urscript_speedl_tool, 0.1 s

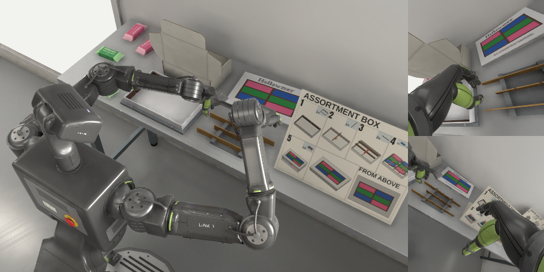R 121 1031 871, 0 100 0, 55 0 84, 96, tips 15 -12 123, 21 106 124, 4 106 125, -13 107 122, -28 104 102. L -25 1233 1164, 1 100 0, -31 1 -95, 24, tips 15 -27 125, 24 -67 125, 6 -66 125, -10 -41 66, -21 -39 59. Base. Camera 1329, -3 76 64, 100 3 0

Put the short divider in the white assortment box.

speedl(in_tool([0.000, 0.000, 0.000, 0.00, 0.00, 0.00]), a=5) # right
rq_move(0) # right
set_thumb([0.000, 0.000, 0.000]) # right
set_index([0.000, 0.000, 0.000]) # right
set_middle([0.000, 0.000, 0.000]) # right
set_ring([0.000, 0.000, 0.000]) # right
set_little([0.000, 0.000, 0.000]) # right
speedl(in_tool([0.000, 0.000, 0.000, 0.00, 0.00, 0.00]), a=5) # left
rq_move(190) # left
set_thumb([0.000, 0.000, 0.000]) # left
set_index([0.000, 0.000, 0.000]) # left
set_middle([0.000, 0.000, 0.000]) # left
set_ring([0.000, 0.000, 0.000]) # left
set_little([0.000, 0.000, 0.000]) # left
set_base([0.068, 0.079, -0.53])
